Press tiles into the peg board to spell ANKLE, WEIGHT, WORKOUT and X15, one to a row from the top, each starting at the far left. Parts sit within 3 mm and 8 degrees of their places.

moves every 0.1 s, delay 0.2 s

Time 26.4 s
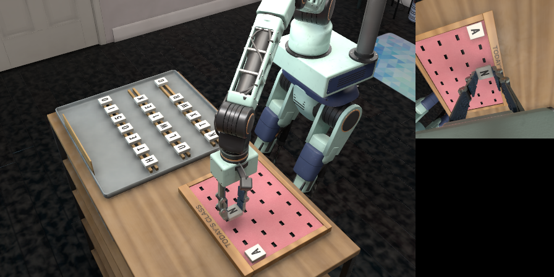C541 R515717431500600499414500449041e548606501

R507509486
R502506494
hold
R499500499
hold
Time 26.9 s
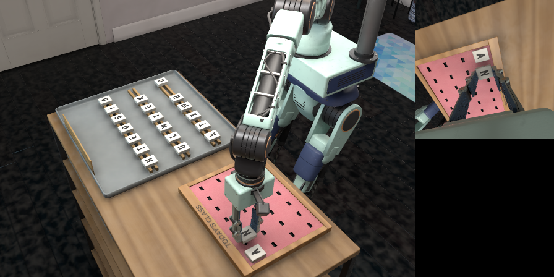C541 R521721419500600499414499449041e550617494

hold
hold
R500505501
R499511502
R499512501
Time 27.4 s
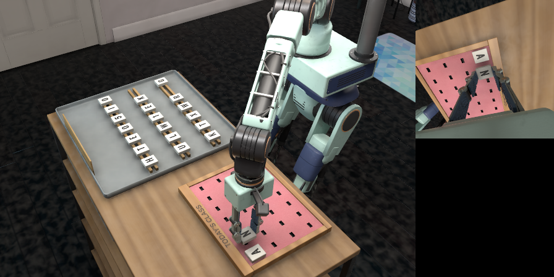C541 R521721418500600498414499449041e550618494

R499509500
R500508500
R500508501
R500508501
R500508501501500500500
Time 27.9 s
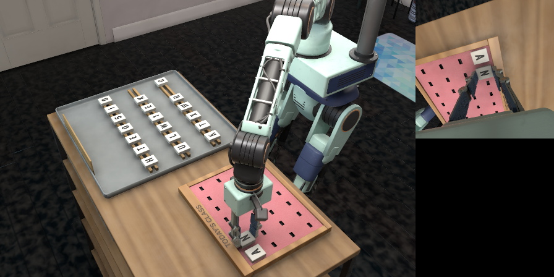C541 R521726419500600498414499449041e550620494

hold
hold
R500501501
R500501500500500501514
R500501500500500500506
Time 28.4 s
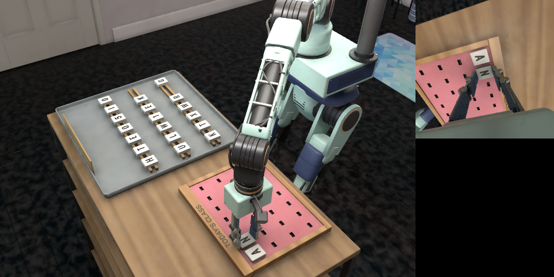C541 R521728419500600499414499449041e550621493

hold
hold
R500498500
R500492500
R500485503500500501511
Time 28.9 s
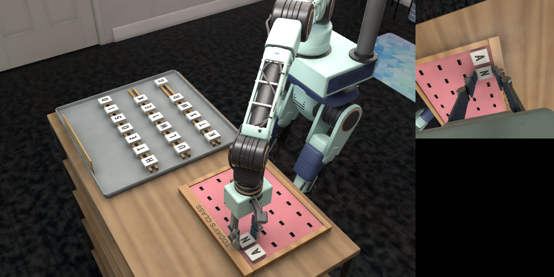C541 R521728419500600499414499449047e550621493

R498480515
R495481529
R492488542
R490496550
R489499553
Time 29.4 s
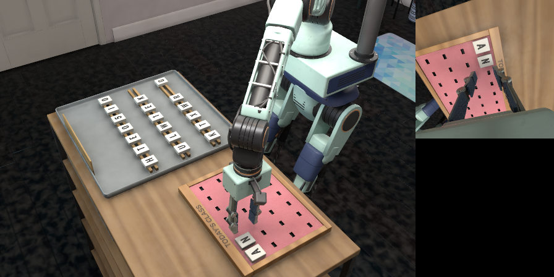C541 R519720427499600498414498449048e550610498

R489499555
R490499555
R490499554
R489500554
R489501553
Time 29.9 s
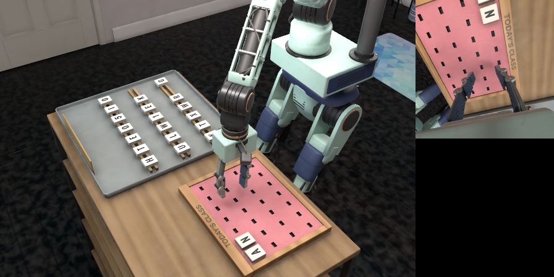C541 R514719457499600498414498449058e547591513

R490501553e496484522
R490501554
R489501554
R489502553
R489502553
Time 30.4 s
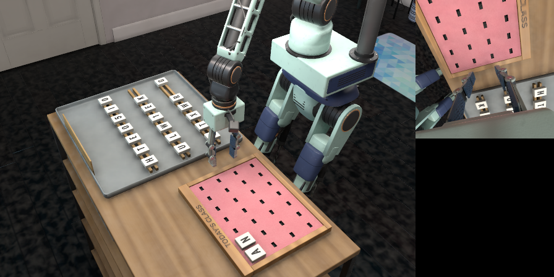C541 R509719486499600498414498449058e544580527

R489501552
R490502547
R493505539
R495507525
R497508515
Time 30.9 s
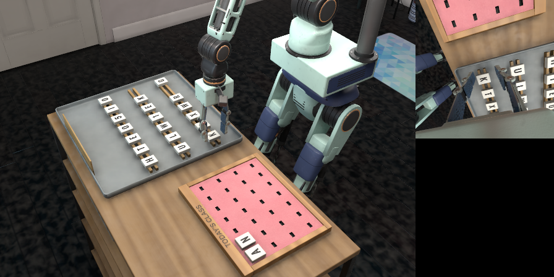C541 R503721513499600498414498449058e540575542

R498506507
hold
hold
R501501500
hold
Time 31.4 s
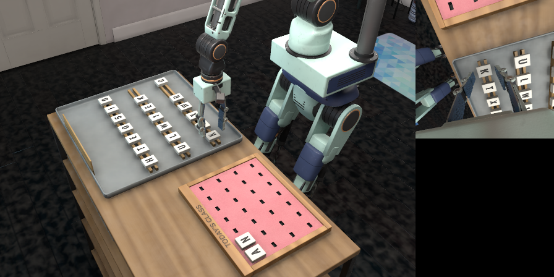C541 R502723519499600499414499449058e537576544

hold
hold
R501506501
R501512502
R500511502
R500506501
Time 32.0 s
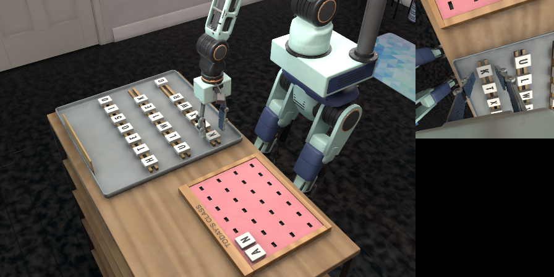C541 R503724519499600499414499449058e536576544

hold
hold
R500500500500500500472
hold
hold
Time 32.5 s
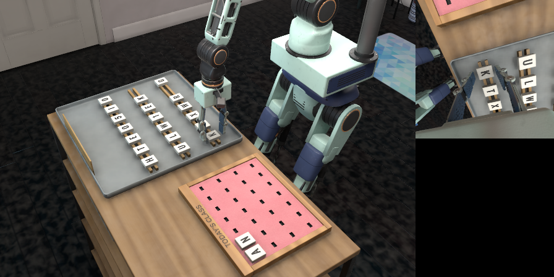C541 R503728520499600499414499449058e534578543

hold
hold
hold
R500499500
R500492500
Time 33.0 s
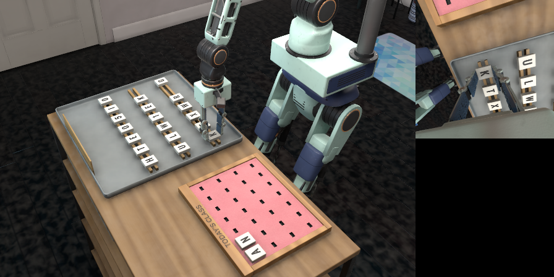C541 R503728520499600499414499449041e534578543

R501484498
R503478489
R504477477
R504484464
R506493455e508505477
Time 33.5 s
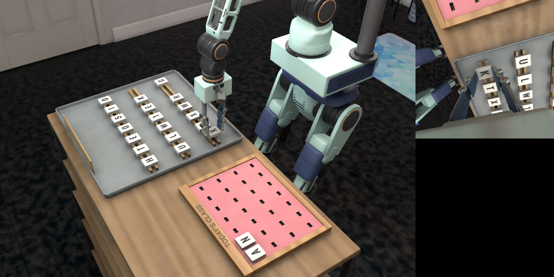C541 R503722518499600498414498449041e538575544

R507498450e506509473
R507499449e505511474
R508500450
R508500450
R508500450
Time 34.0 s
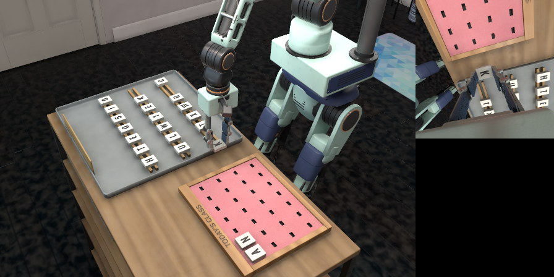C541 R506717494499600500414499449041e543577533

R508501450
R508501451
R507500450
R506500450
R506501450
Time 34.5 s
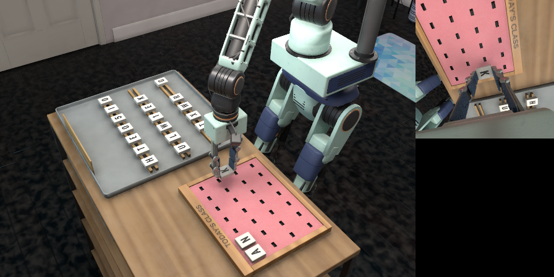C541 R510717467500600500414499449041e545586519

R506501451
R506501452
R506504457
R505507464
R503508475
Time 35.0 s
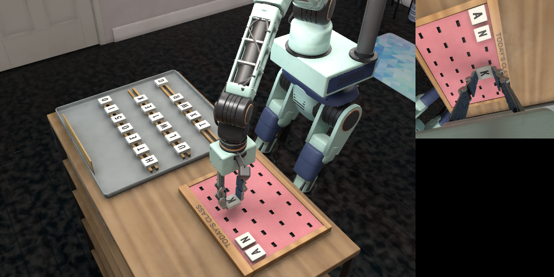C541 R513717439500600500414499449041e546600506

R502508486
R501505494
hold
hold
R500500500
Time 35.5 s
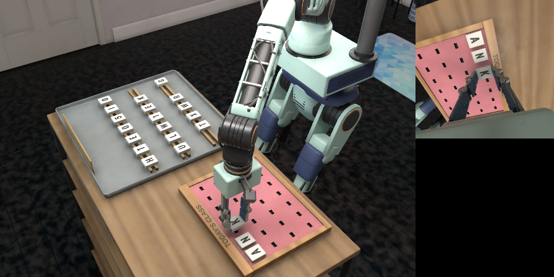C541 R515721427499600499414499449041e547611499

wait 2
R500505501
R501510502
R501512502
R500510501
R500509500
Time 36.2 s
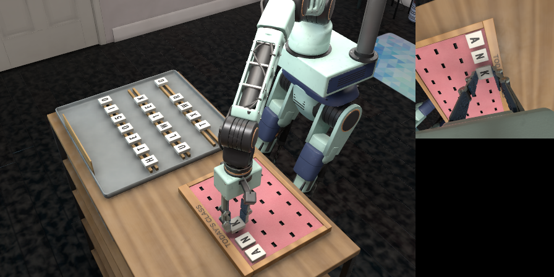C541 R515723428499600499414499449041e546611499

R500508500
R500508500
R499506500
hold
R499502501500500500500
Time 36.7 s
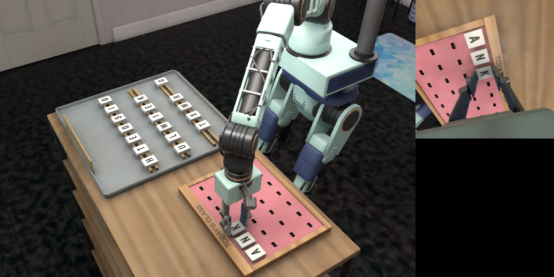C541 R515727428499600499414499449041e546613498

R500500500
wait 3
R500500500500500500514
R500500500500500500506
hold
hold
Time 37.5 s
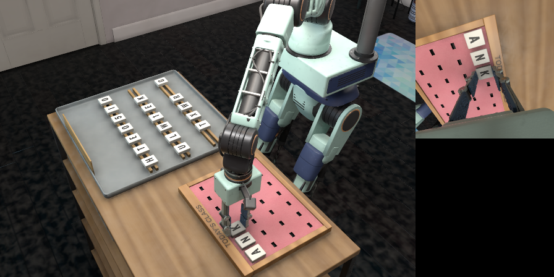C541 R515727428500600499414499449041e546614498

hold
R500495500
R499488502500500500511
R495482512
R489480523
R481485535
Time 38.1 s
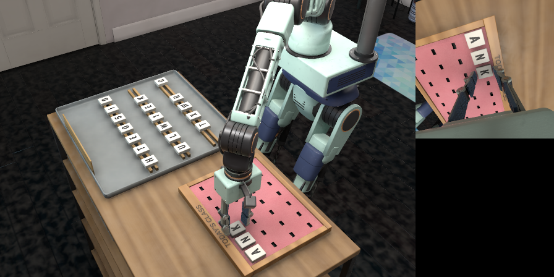C541 R515725428500600499414499449050e546612499

R477493544
R476499549
R477501549
R476500550
R476499549
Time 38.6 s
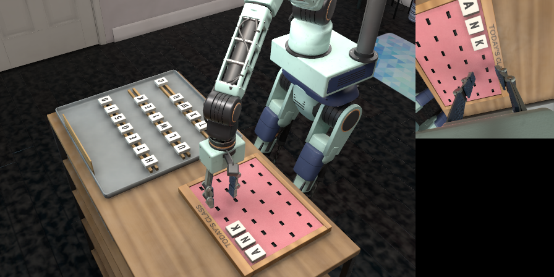C541 R506719448500600498414499449058e541598510

R476499547
R477500547
R476501547
R474502548
R474501548e489494521
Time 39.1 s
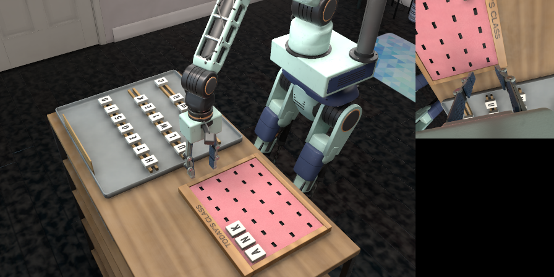C541 R493719474500600498414499449058e534589525

R475501548
R476500547
R475500549
R479503544
R483507537
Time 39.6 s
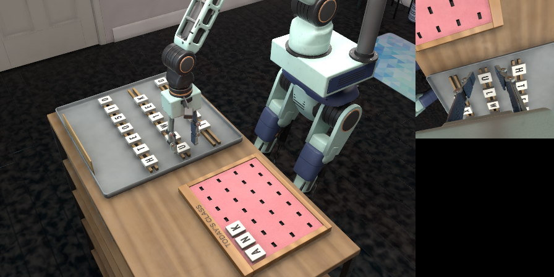C541 R480720501500600499414499449058e528585538

R488509526
R493509515
R497506507
hold
hold
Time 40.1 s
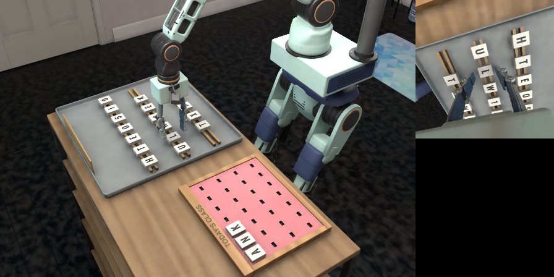C541 R472723518500600499414499449058e522586547

hold
hold
R499506499
R499512499
R499511499
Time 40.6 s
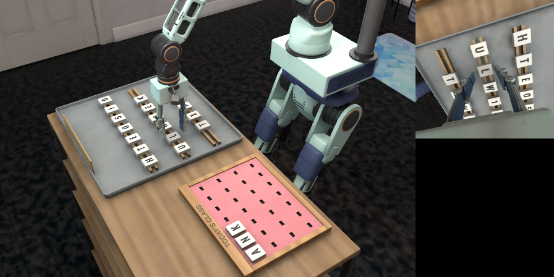C541 R471724519500600499414499449058e522586547

R500506500
R500502500
hold
R500500500500500500472
hold
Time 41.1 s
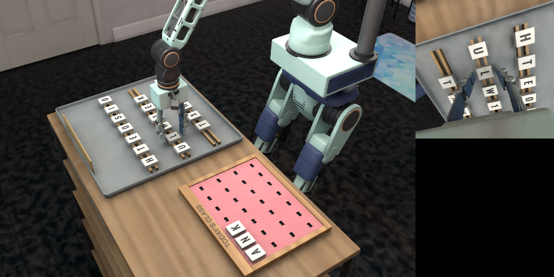C541 R471728518500600499414499449058e520589545

hold
hold
hold
hold
R500499500
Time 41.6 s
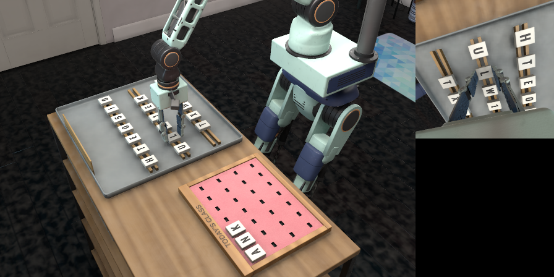C541 R471728518500600499414499449041e520589545

R500492500
R501483498
R506477488
R512477475
R518484462
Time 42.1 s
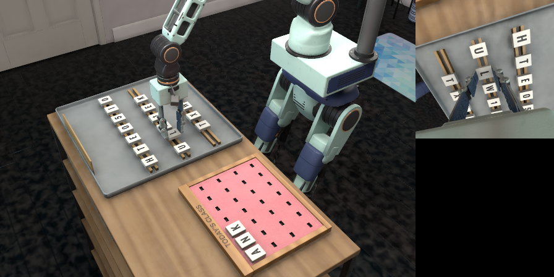C541 R472723518500600499414499449041e522587546

R522493454
R524499451
R525500450e514505472
R526499451
R526499451
